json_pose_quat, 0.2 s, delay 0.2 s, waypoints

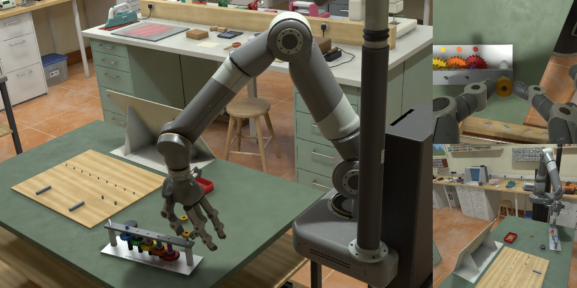R 435 268 127, 0 0 -100, -98 -20 0, 20, tips 0 -24 175, 30 95 176, 0 20 177, -30 102 174. Base. Camera -591 1182 1042, 63 -65 -43, -74 -66 -8
{"arm": {"position": [0.435, 0.268, 0.127], "rotation": [0.001, -0.774, 0.634, 0.001], "gripper": 0.020, "thumb": [0.000, -0.024, 0.175], "index": [0.030, 0.095, 0.176], "middle": [0.000, 0.020, 0.177], "ring": [-0.030, 0.102, 0.174]}, "base": [0.000, 0.000, 0.000]}

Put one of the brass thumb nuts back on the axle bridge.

{"arm": {"position": [0.436, 0.267, 0.113], "rotation": [0.001, -0.773, 0.634, 0.000], "gripper": 0.006, "thumb": [0.000, -0.010, 0.170], "middle": [0.000, 0.000, 0.169], "ring": [-0.030, 0.108, 0.170]}}
